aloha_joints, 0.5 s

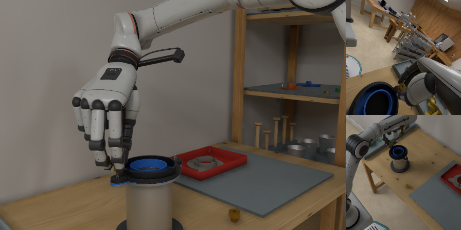R joints -11 35 69 -2 113 -154, 595 227 194, -2 3 -100, -55 83 4, 18, tips 21 46 177, 34 86 178, 8 86 177, -14 61 79, -31 59 72. Torso joints 505. Base. Camera 27 574 404, 74 -64 -18, -65 -76 0
[-0.186, 0.607, 1.213, -0.027, 1.979, -2.686, 0.13, 0.021, 0.046, 0.177, 0.034, 0.086, 0.178, 0.008, 0.086, 0.177, -0.014, 0.061, 0.079, -0.031, 0.059, 0.072, 0.505, 0.000, 0.000, 0.000]

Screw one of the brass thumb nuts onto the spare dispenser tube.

[-0.182, 0.592, 1.236, -0.024, 1.972, -2.690, 0.02, 0.023, 0.060, 0.173, 0.032, 0.077, 0.176, 0.008, 0.081, 0.175, -0.014, 0.062, 0.079, -0.031, 0.059, 0.072, 0.505, 0.000, 0.000, 0.000]
